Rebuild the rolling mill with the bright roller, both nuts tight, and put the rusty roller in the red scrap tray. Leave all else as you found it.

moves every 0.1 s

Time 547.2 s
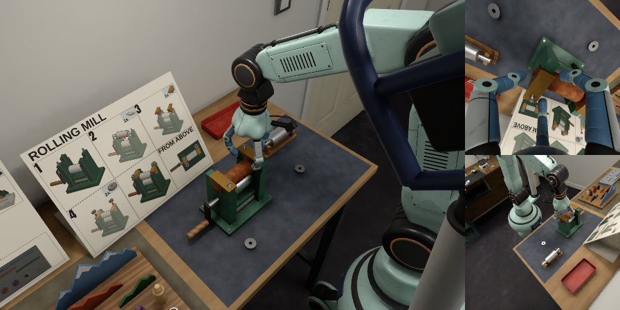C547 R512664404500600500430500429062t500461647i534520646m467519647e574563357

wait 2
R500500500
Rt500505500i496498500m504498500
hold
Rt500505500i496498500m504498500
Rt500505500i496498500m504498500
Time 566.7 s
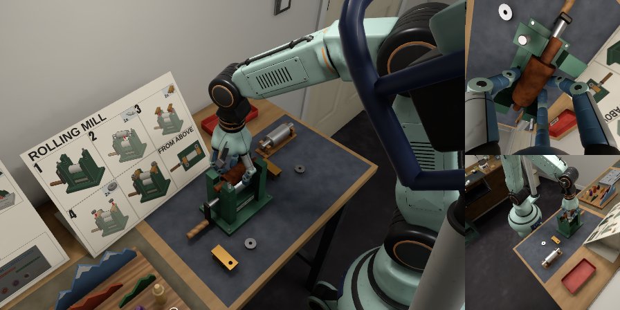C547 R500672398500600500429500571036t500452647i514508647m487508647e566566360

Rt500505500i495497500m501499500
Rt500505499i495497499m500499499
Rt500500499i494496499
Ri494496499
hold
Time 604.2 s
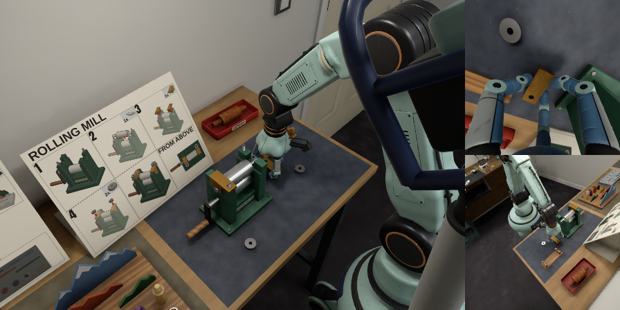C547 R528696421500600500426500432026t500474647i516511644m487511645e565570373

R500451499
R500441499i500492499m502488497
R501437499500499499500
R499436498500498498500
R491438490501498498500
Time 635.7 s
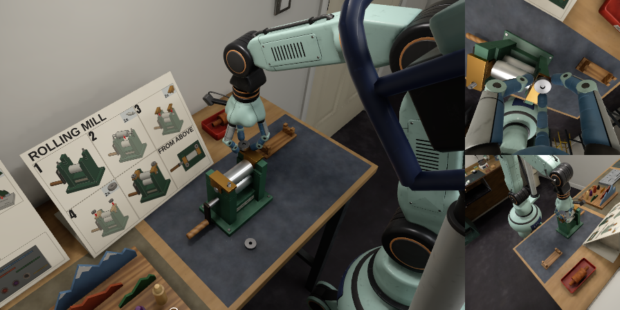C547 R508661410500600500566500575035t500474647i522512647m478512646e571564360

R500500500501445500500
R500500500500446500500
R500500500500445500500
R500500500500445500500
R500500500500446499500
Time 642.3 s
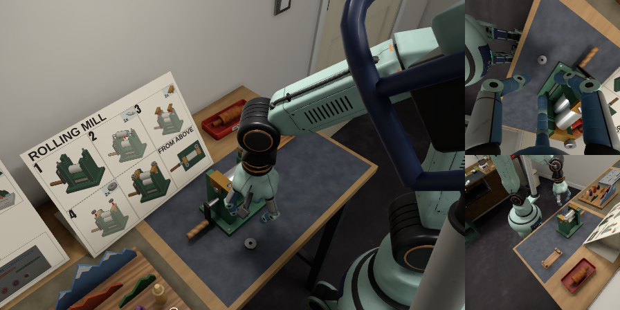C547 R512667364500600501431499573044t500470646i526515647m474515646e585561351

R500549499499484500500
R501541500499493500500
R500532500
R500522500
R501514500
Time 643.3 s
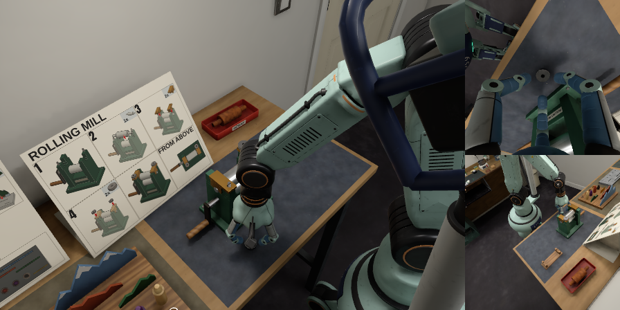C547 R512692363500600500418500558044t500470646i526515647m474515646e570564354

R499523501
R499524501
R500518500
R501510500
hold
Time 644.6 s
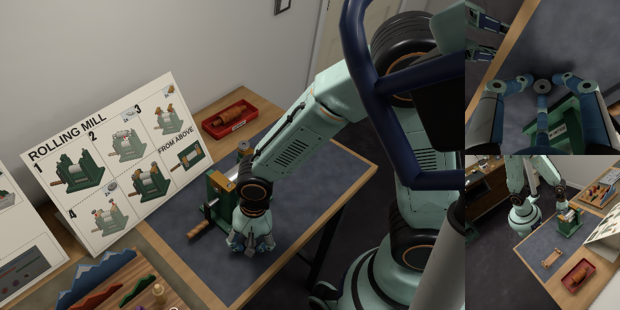C547 R512702363500600500418500558036t500475646i523513647m477513646e561567356

Rt500505500i496497500
Rt500505500i496497500m504498500
Rt500505500i495498500m504498500
Rt500501500i495498500
Rt500499500i500500499m501499501
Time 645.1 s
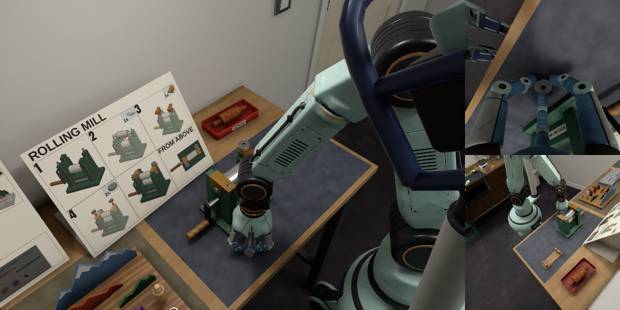C547 R512702363500600500418500558027t500480647i519511648m481511647e561567356

Rt500505498i493496497m505497498
Rt500511495i487492493m511493494
Rt500515493i483490491m516491491
Rt500510496i489493495m511494495
hold
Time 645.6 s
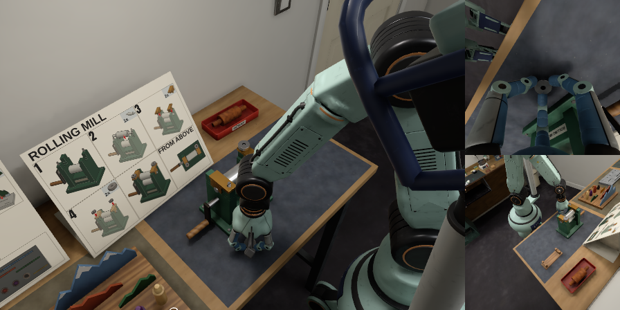C547 R512702363500600500418500558024t500481646i518510646m482511646e561567356

Rm510494495
Rt500509496i488493494
hold
R500492500
R500477500
R500462500
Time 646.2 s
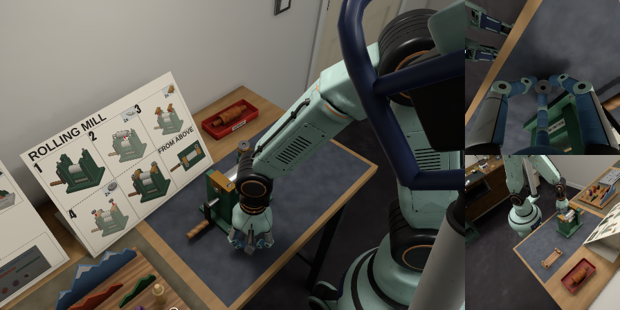C547 R512697363500600500418500558024t500481646i518510646m482511646e565565355

R501451499
R500451499500488500500t500510495i487492493m512493494
R500461500500468500500t500511495i485491492m513492493
R499470500500453499500t500513494i484490491m515491492
R500475500500448499500
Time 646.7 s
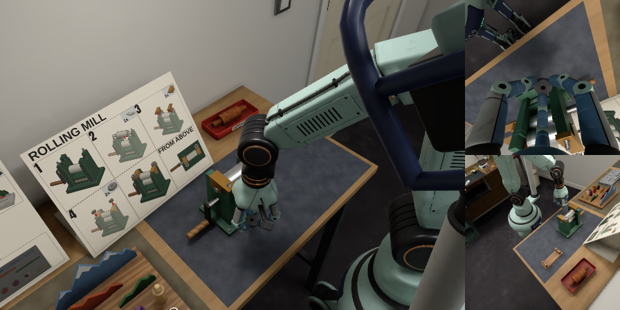C547 R512676363499600500404500529024t500482646i518510646m482511646e582561351

R500475500500447500500
R500475500501447500500
R499475501501447500500
R498475503500447499500
R496477505500446499500
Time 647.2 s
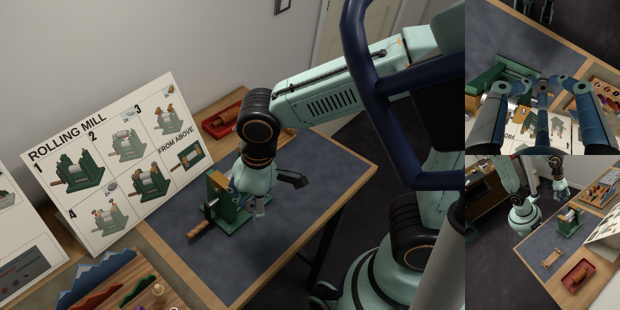C547 R512661364500600500432500427023t500482646i518510646m482511646e589560350

R493479508501446500500
R490482512501446500500
R487487515500447500500
R484492518500446500500
R483497518501447500500
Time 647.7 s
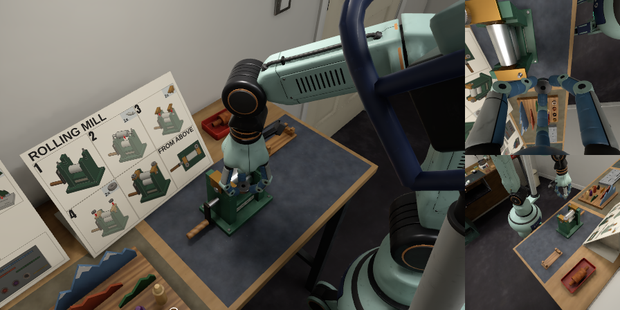C547 R506652371500600499526499403023t500482646i518510646m482511646e586561350

R484501519501447500500
R485505518501449500500
R488509515501462500500
R493513509501482501500
R497511503500496501500
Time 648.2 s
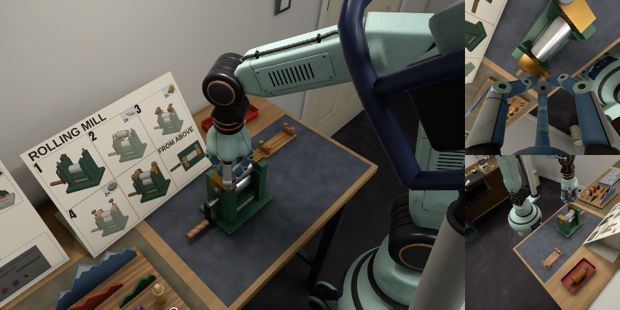C547 R499655379501600500584500446023t500482646i518510646m482511646e576562353

R499505500t500510495i487492493m512492493
R500501500t500509496i488493494m511493494
Ri489494495m510493495
hold
hold
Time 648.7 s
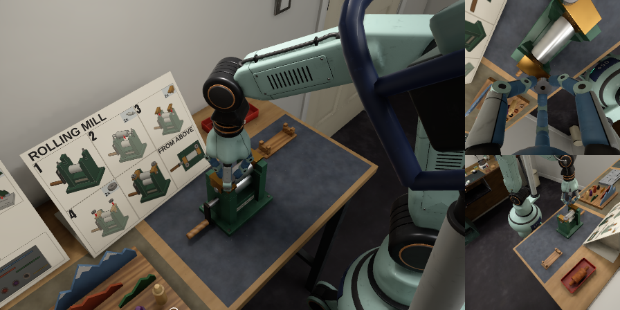C547 R498657379500600500585500447024t500481646i518510646m482510646e576562354

R500500500
R500502501
R500503501
R500504500
R500504500
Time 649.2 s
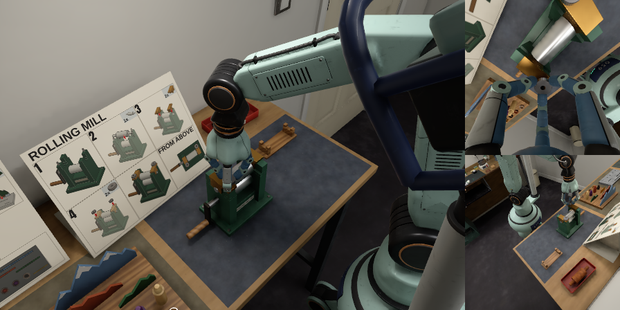C547 R498658379500600500585500447024t500481646i518510646m482510646e575562354

R501504500
R501504500
R500504500i490492495
R500503500
hold
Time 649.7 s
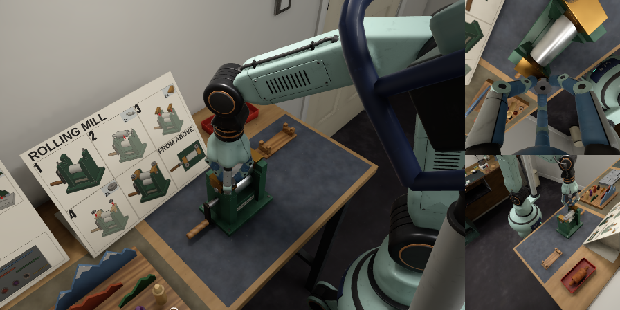C547 R499660379500600500585500447024t500481646i518510646m481510646e575563354

R500500500t500510496i488492494m512493494
Rt500511495i487491493m513493493
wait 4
R500500501500525500500t500509496i490493495m510494495
R500500500500549500500
R500500500500558500500i489493495m511493495
R500500500499559500500t500511496i487492494m512492494
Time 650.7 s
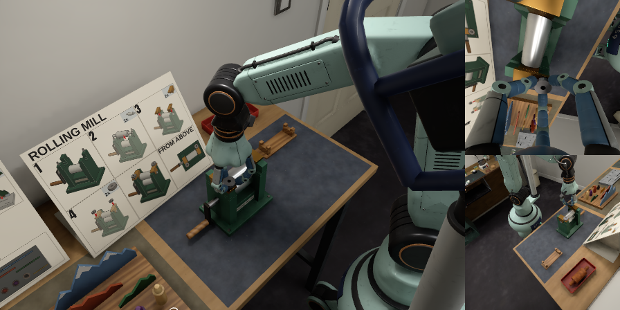C547 R499660379500600501540501409024t500481646i518509646m482511646e575563354

R500500500499558500500t500512495i485492493m514490493
R500500500500560500500t500513494i483491491m514490492
R500500500500560500500
R500500500499560500500
R500500500499559500500
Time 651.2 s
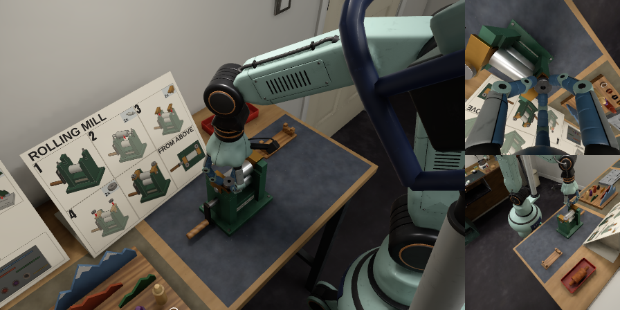C547 R499660379500600500445500417023t500482646i518509646m483511645e575563354

R500500500500559500500
R499500500500560500500
R499500500500558500500i483492491m513489492
R499500501500559501500
R499501501500560501500
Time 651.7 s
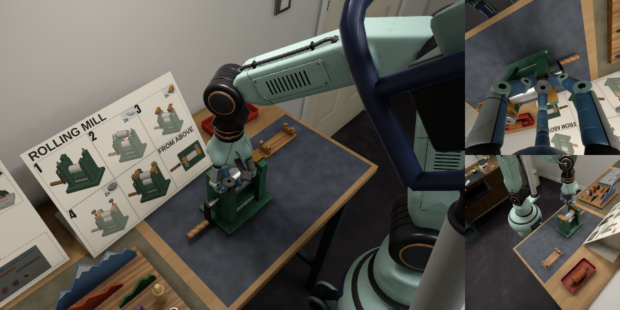C547 R499660379500600500403500525023t500481646i518509646m483510645e575563354

R500500501499559500500
R500500501499560500500
R500500501500560500500
R500500501500559500500i484493492m513491493
R500500501500559500500
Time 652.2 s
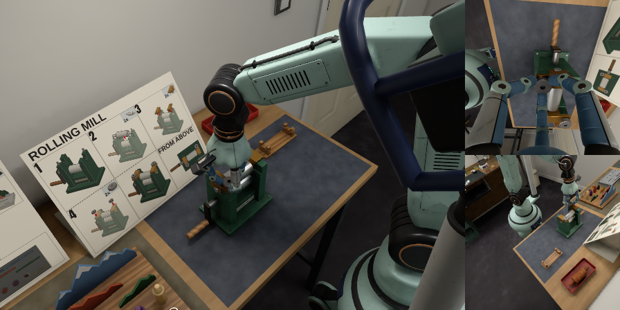C547 R499661379500600499479501598023t500481646i518509646m482510645e575563354

R500500501500557500500
R500500501500544500500
R500500501500528500500
R500500501501521500500
R501500501501519500500
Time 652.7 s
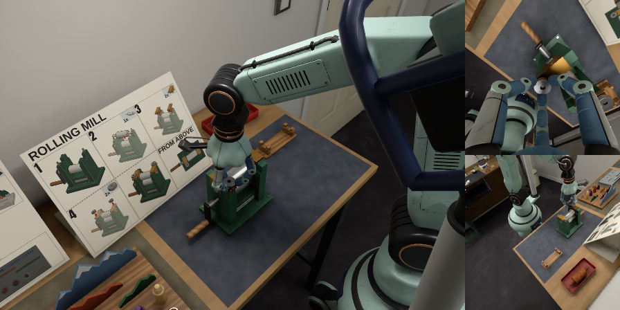C547 R499661379500600500551500586023t500481646i518509646m482510645e575563354

R501500501500519500500
R501500501500520500500
R501500501500520500500
R501500501500519500500
R501500501500519500500
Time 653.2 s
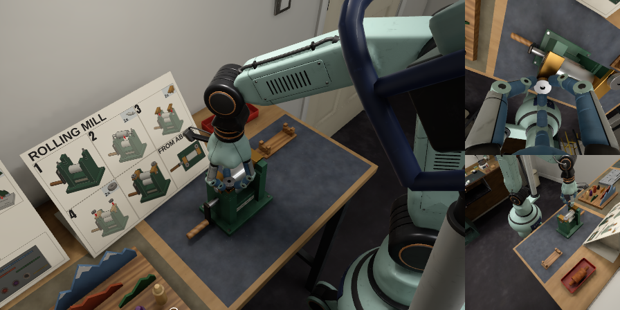C547 R499661379500600500578500562023t500481646i518509646m482509645e575563354

R501500501500520500500
R501500501500520500500
R501500501500519499500
R501500501500519499500
R501500501500520500500
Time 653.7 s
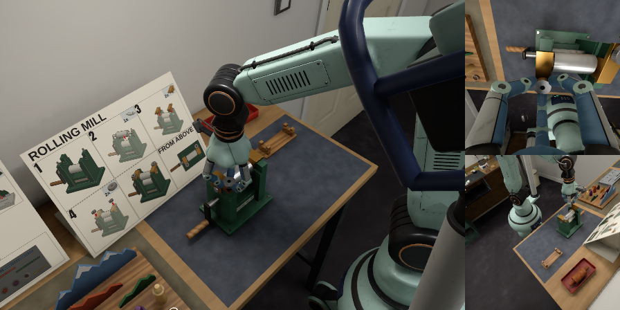C547 R499661379500600500596500529023t500481646i517509646m482509645e575563354

R501500501500520500500
R501500501500519500500
R501500500500519500500
R501500500500518500500
R501500501500511499500i486492493
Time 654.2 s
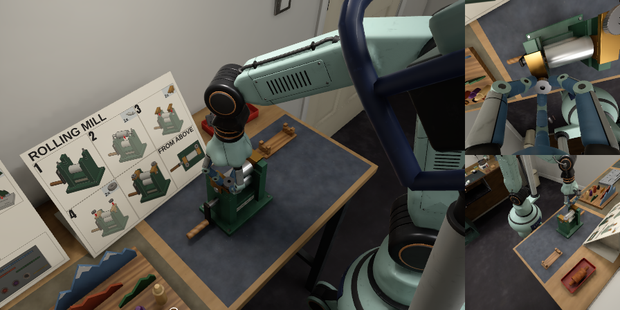C547 R499661379499600500600501493023t500481646i517509646m482509646e575563354

hold
hold
R501501500500498500500t500510495i489494495m511493494
R500501500500493500500t500504499i496498499m504498499
R500500500500473500500t500499500i501501500m499501500
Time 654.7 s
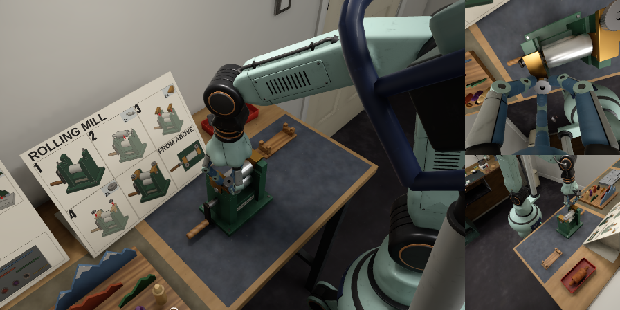C547 R499661379500600500600500491024t500481646i517509646m481509646e575563354

R500500500500452500500t500497500i503501500m498502500
R501501500500441500500t500496500i504501500m497502500
R501501500501440500500i503501500
R500500500501441500500m499501500
R499499500500441500500t500498500
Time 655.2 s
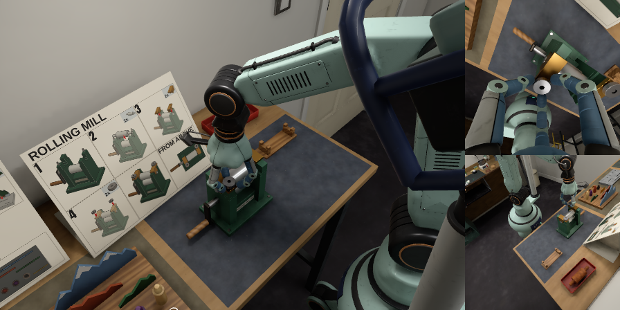C547 R499661379500600501557500582033t500476647i521512646m478511646e575563354

R500499500500441500500i501501500m500501500
R500500500500441500500
R500500500500440500500t500499500
R500500500500441500500
R500500500500441500500m500501501
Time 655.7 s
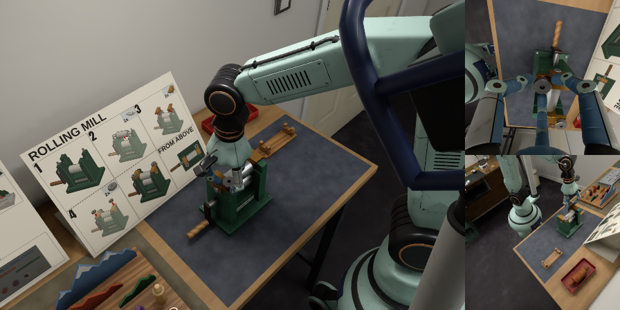C547 R499661379500600500451500587035t500474647i522512646m478512646e575563354

R500500500500440500500
R500500500501441500500
R500500500501440500500
R500499500500442500500
R500499500500441500500
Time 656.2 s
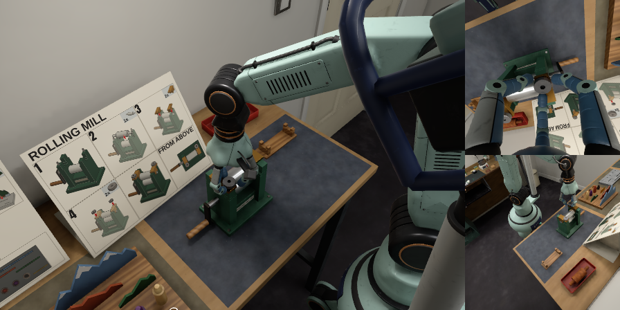C547 R499660379500600500400500493035t500474647i522512646m478513647e575563354

R500500500501441500500
R500500500501440500500
R500500500501441500500
R500500500500441500500
R500500500500440499500
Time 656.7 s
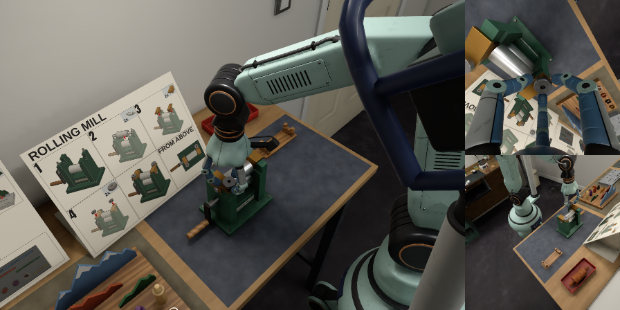C547 R499660379500600500453500412035t500474647i522512646m478513647e575563354

R500500500501441500500
R500500500501441500500
R500500500501441500500
R499500500500440500500
R500500500500446500500
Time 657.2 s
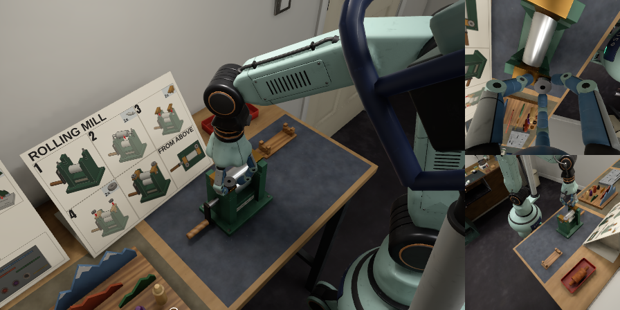C547 R499660379500600500567500426035t500474647i522512646m478513647e575563354

R500500500500465500500
hold
R500500500500498500500
hold
hold
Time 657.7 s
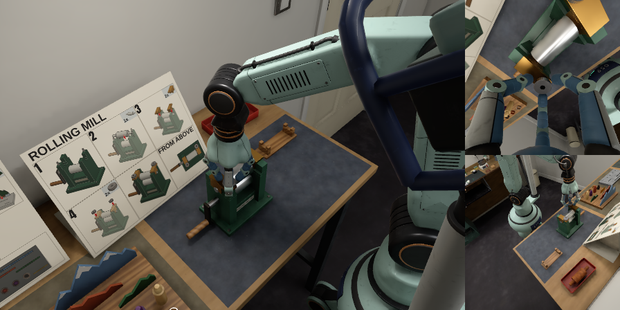C547 R499660379500600500587500450035t500474647i522512646m478513647e575563354

R500500500500502500500t500506500i496498500m505497500
hold
R500500500500503500500i496498500m505497500
R500500500500508500500t500506500i496498500
R500500500500528500500t500501499i499500500
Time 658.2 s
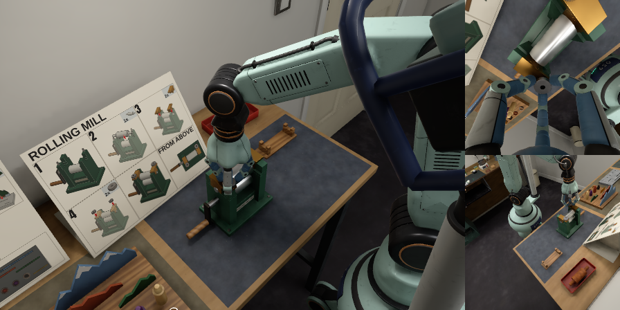C547 R499660379500600500583500444027t500479647i519511647m481511648e575563354

R500500500500548500500t500506497i493497497m508495496
R500500500500557500500t500510494i487493493m514490492
R500500500500558500500t500514494i483491491m518488490
R500500500500558500500
R500500500499559500500m516489491
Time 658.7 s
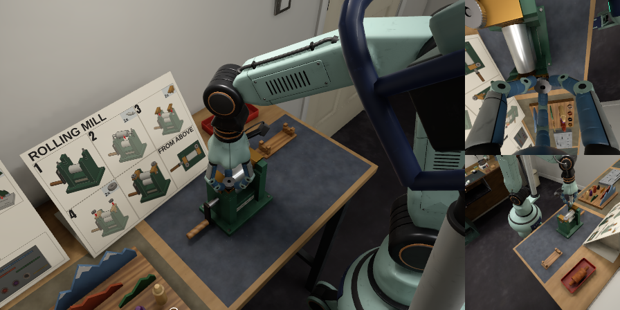C547 R499661379500600500497500400024t500481646i518510646m483511647e575563354

R500499500499560500500
R500499500500559500500
R500500500500559500500
R500500500500558500500
R500500500500559500500
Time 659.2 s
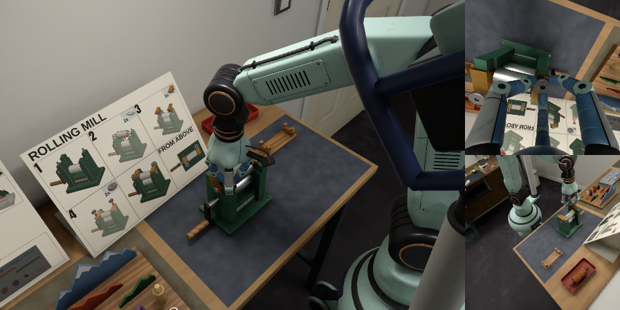C547 R499661379500600500409500459024t500481646i518510646m483511647e575563354

R500499500499560500500
R500499500499558501500
R500500500500558500500
R500500500500559500500
R499500501500560500500
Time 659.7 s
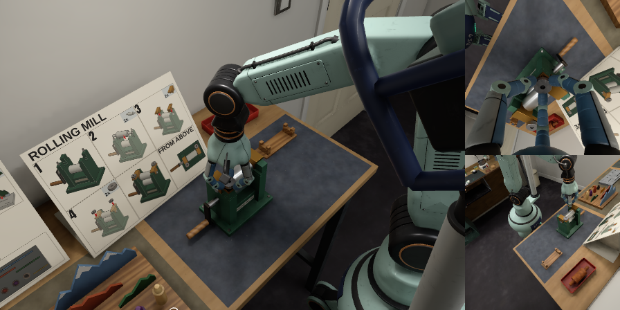C547 R499661379500600500424500565024t500480646i518510646m483510647e575563354

R500499501500559500500
R500499500500558501500
R500500501500558501500
R500500501500559500500
R500500501499559500500
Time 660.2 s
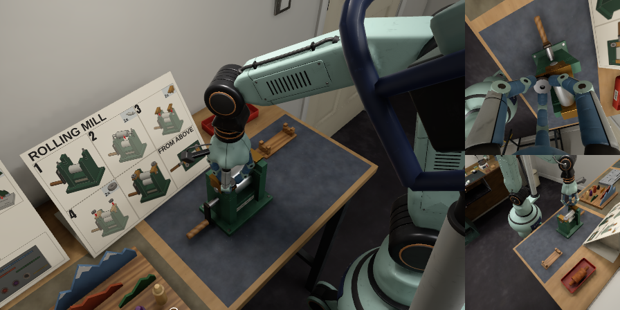C547 R499661379500600500524500597024t500480647i518509646m483510647e575563354

R500500501500560500500
R500499500500558500500
R500500500500559500500
R500500501500558500500
R500499500500555500500
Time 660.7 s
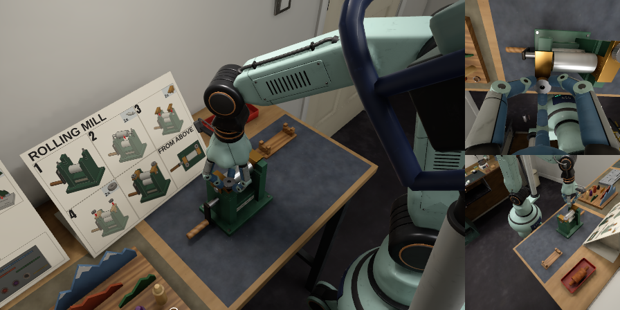C547 R499661379500600500595500531024t500480647i517510646m483510647e575563354

R500500500500534500500
R500500501500513500500
Rt500511495i487494494m513491493
Rt500510496i489495495m512492494
R500499500500499500500t500508497i491495496m510493496
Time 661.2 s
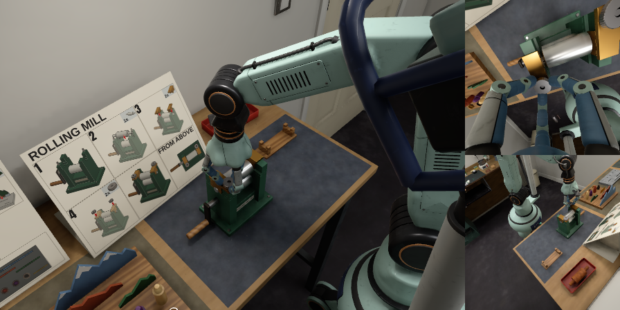C547 R499661379500600500599500489024t500480647i517510646m482510647e575563354

R500500500500498500500t500503499i497498499m504498499
R500500500500493500500t500499500i501500500m500501500
R500500500500473500500t500497500i503501500m498502500
R500500500501452500500t500496500i504502500m497502500
R500500500501443500500
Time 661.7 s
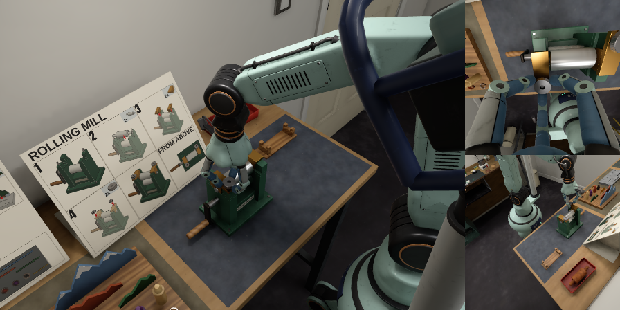C547 R499661379500600500596500529030t500477647i520511646m480512647e575563354

R500500500500441500500i501500500m498501499
R500500500500440500500t500499500i501500500
R500500500500440500500
R500499500500441500500
R500500501500442500500
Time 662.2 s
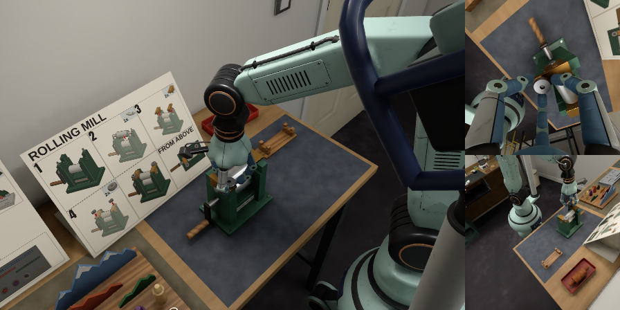C547 R499661379500600500516500599034t500475647i522512646m478512646e575563354

R500500501501440500500
R500500500501440500500
R500500499500440500500
R500500500500440500500
R500500500501441500500
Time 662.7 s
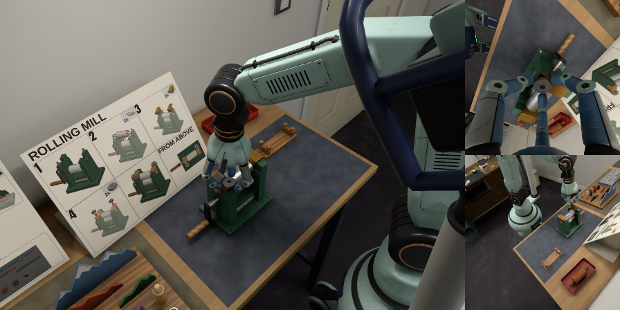C547 R499661379500600500418500557034t500475647i522512646m478513646e575563354

R500500500501441500500
R500500500500441499500
R500500500500440499500
R500500500500441500500
R500500500500441500500
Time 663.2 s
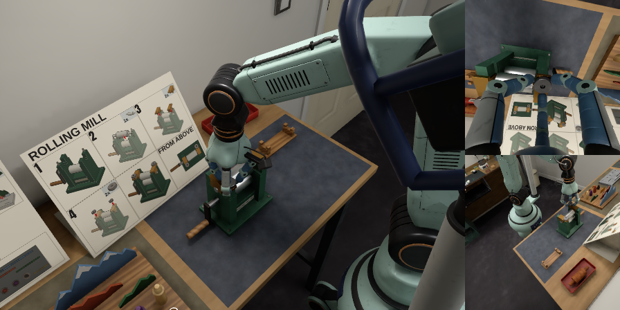C547 R499661379500600499413500450034t500475647i522512646m478513646e575563354

R500500500501441500500
R500500500501442500500
R500499500500441500500
R500499500500440500500
R500500500501441500500
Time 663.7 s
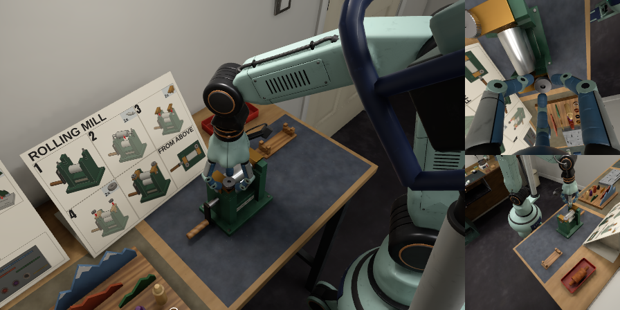C547 R499660379500600500496500400034t500475647i522512646m478513646e575563354

R500500500501441500500
R500500500500442500500
R500500500500444500500
R500500500500466500500
R500500500500488500500
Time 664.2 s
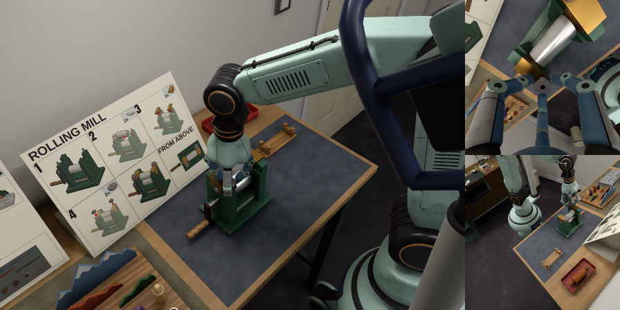C547 R499660379500600500586500449034t500475647i522512646m478513646e575563354

hold
hold
R500500500500501500500t500506500i496498500m504498500
R500500500500502500500
R500500500500503500500t500506500i496498500m504498500
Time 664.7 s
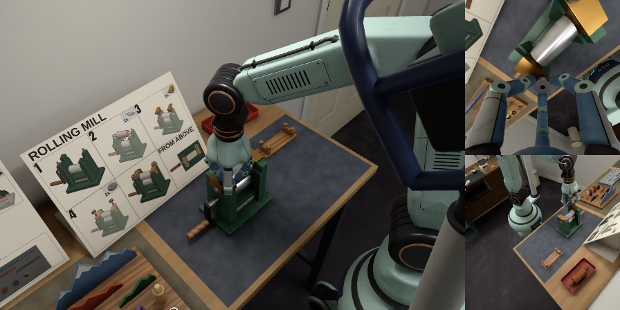C547 R499660379500600500586500448027t500479647i519511647m480511647e575563354

R500500500500508500500t500501499i496498500m504498500
R500500500500528500500t500503499i497499499m503498499
R500500500500548500500t500508497i491495496m509494496
R500500500500558500500t500513494i485493492m514491492
R500500500500559500500t500514493i483491491m516489491
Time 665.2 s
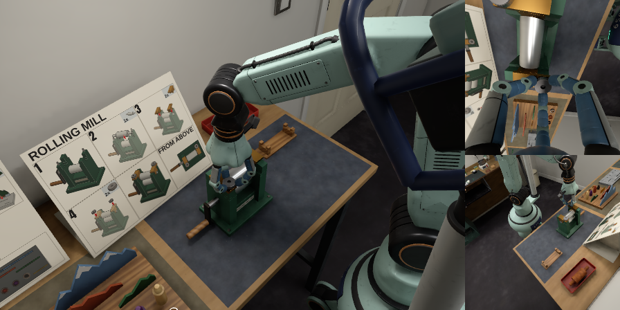C547 R499660379500600500528500404024t500481646i518510646m482511646e575563354

R500500500500559500500
R500500500499558500500t500513494
R500500500499559500500
R499500500500559500500m514489492
R499500500500559500500
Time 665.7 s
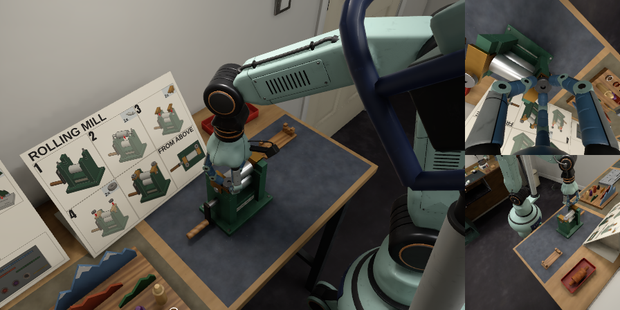C547 R499661379500600500427500432023t500481646i518509646m483511646e575563354

R499500500500559500500
R499500500500558500500
R499500500500559500500
R499500501500559501500
R499500501500560501500
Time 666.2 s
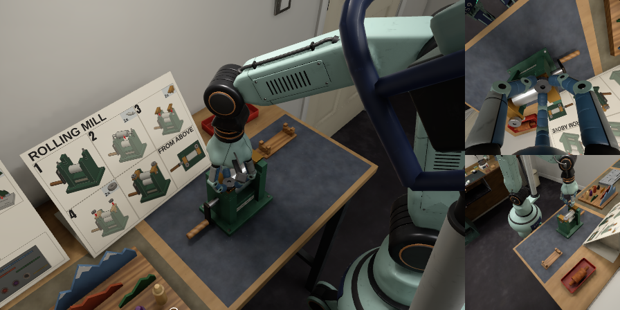C547 R499661379500600500407500536023t500481646i518509646m483510646e575563354

R499499501500560500500i483493491
R499500501499559500500
R499500501500559501500
R500499501500558500500
R500500501500560500500
